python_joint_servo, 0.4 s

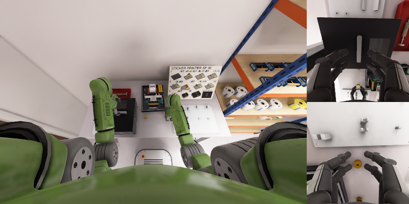R joints -12 -16 35 79 138 121 -30, 423 -126 27, 0 -1 -100, -100 -1 0, 31, tips 18 -24 146, 18 23 147, -18 24 147, -18 -24 146. L joints 10 -37 79 72 118 151 -72, 409 253 187, 0 0 -100, 100 0 0, 46, tips 18 31 147, 18 -31 147, -18 -31 146, -18 31 147. Torso joints 848. Base. Head 0 60. Camera 99 0 827, 50 0 -87, 0 -100 0
right.servo_j([-0.209, -0.279, 0.603, 1.380, 2.416, 2.105, -0.516])
right.gripper.move(0.031)
right.move_thumb(0.018, -0.024, 0.146)
right.move_index(0.018, 0.023, 0.147)
right.move_middle(-0.018, 0.024, 0.147)
right.move_ring(-0.018, -0.024, 0.146)
left.servo_j([0.166, -0.649, 1.379, 1.259, 2.054, 2.628, -1.249])
left.gripper.move(0.046)
left.move_thumb(0.018, 0.031, 0.147)
left.move_index(0.018, -0.031, 0.147)
left.move_middle(-0.018, -0.031, 0.146)
left.move_ring(-0.018, 0.031, 0.147)
torso.move(0.848)
base.move(0.000, 0.000, 0.000)
head.move(0.002, 1.048)

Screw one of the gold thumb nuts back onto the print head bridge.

right.servo_j([-0.209, -0.282, 0.598, 1.382, 2.421, 2.096, -0.512])
right.move_thumb(0.018, -0.024, 0.147)
right.move_index(0.018, 0.024, 0.146)
right.move_middle(-0.018, 0.025, 0.147)
left.move_thumb(0.018, 0.030, 0.147)
left.move_index(0.018, -0.031, 0.146)
left.move_middle(-0.018, -0.032, 0.146)
left.move_ring(-0.018, 0.032, 0.147)
